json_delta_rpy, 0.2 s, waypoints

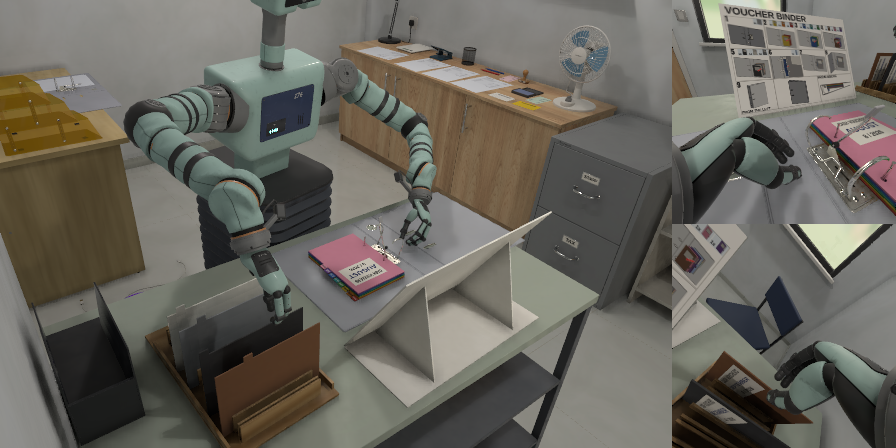R 624 -487 1013, -6 2 -100, 98 -21 -6, 14, tips 13 26 104, 17 53 105, 4 52 105. L 490 79 836, -11 -70 -71, -99 16 0, 13, tips 13 -26 105, 18 -52 105, 4 -53 105. Base. Camera 1146 -902 1601, -58 62 -53, 72 70 3

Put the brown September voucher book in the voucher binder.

{"right": {"position": {"x": 17.3, "y": -25.0, "z": -20.0}, "rotation": {"roll": -1.2, "pitch": -3.1, "yaw": 5.2}, "thumb": {"thumb_x": -0.9, "thumb_y": -0.2, "thumb_z": 0.0}, "index": {"index_x": -0.6, "index_y": -0.1, "index_z": 0.0}, "middle": {"middle_x": 0.0, "middle_y": -0.4, "middle_z": 0.0}}, "left": {"position": {"x": 0.2, "y": 0.3, "z": -0.1}, "rotation": {"roll": -0.1, "pitch": -0.2, "yaw": -0.5}, "thumb": {"thumb_x": -0.4, "thumb_y": 0.5, "thumb_z": 0.4}, "index": {"index_x": 0.0, "index_y": -0.2, "index_z": 0.1}, "middle": {"middle_x": 0.0, "middle_y": 0.8, "middle_z": -0.6}}, "base": {"forward": 0.2, "left": -0.3, "turn_left": 0.0}}
